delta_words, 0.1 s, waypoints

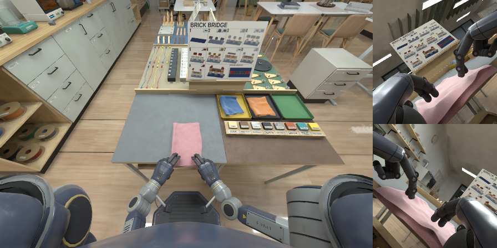R 56 650 207, -34 71 62, -34 -70 62, 68, tips 15 4 125, 23 88 126, 6 87 125, -10 40 66, -21 39 60. L -61 647 209, 33 71 62, -34 70 -63, 70, tips 15 -4 125, 24 -89 126, 6 -89 125, -10 -40 66, -22 -39 59. Base. Head 0 54. Camera 644, 0 81 58, 100 0 0

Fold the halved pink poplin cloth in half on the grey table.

R left 7 up 9 away 5 tipaway 8 tipleft 4 open 1t500501500i500501500m500501500r500500499l500500500 L right 8 up 8 away 4 tipaway 8 tipright 4 close 1t500500500i500500500m500500500l500500500 B500500500 E502500
